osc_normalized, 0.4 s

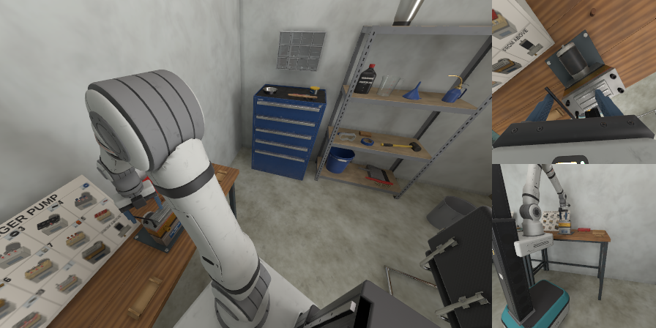R 479 47 970, -1 1 -100, -17 -99 -1, 81. Base. Head -51 40. Camera -24 86 1496, 48 -59 -64, -77 -63 0

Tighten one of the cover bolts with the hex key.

[-0.034, -0.121, -0.006, -0.002, 0.004, -0.418, -0.46, 0.000, 0.000, 0.000, 0.000, 0.000]
